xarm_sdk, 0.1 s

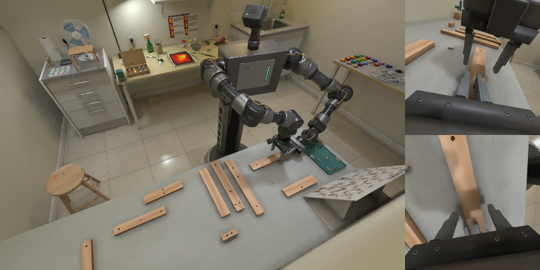R 445 77 56, 0 0 -100, -99 -16 0, 68. L 451 126 44, 24 -91 -33, -97 -26 0, 14. Base. Camera 1021 -526 975, -67 15 -73, 24 97 -2
right.set_servo_cartesian([445.3, 76.9, 56.2, 180.0, 0.1, -80.7])
right.set_gripper_position(527)
left.set_servo_cartesian([450.6, 126.0, 44.2, -179.6, -70.7, -75.6])
left.set_gripper_position(109)
base.move(0.0, 0.0, 0.0)

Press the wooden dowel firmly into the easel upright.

right.set_servo_cartesian([445.6, 77.1, 55.6, 180.0, 0.1, -80.7])
left.set_servo_cartesian([450.6, 126.3, 31.7, -179.8, -70.4, -75.3])
